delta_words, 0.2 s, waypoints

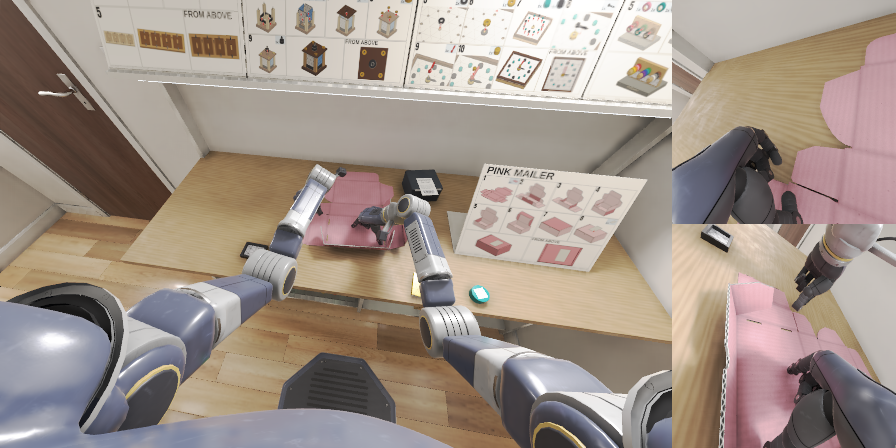R 109 679 457, 0 100 0, -78 0 62, 72, tips 15 -13 123, 15 106 124, 6 43 74, -10 40 66, -21 39 59. L -88 670 559, 9 99 -10, 65 -14 -75, 21, tips 17 -22 106, 17 -72 107, 6 -44 74, -10 -40 66, -22 -39 60. Base. Camera 1472, 0 81 59, 100 0 0

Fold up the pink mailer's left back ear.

R down 8 near 1 tipaway 0 close 15t499506502i501501500m500501499r500500500l500500499 L down 13 away 2 tipaway 0 close 1t500500500i500500500m500500499r500500500l500500500 B500500500
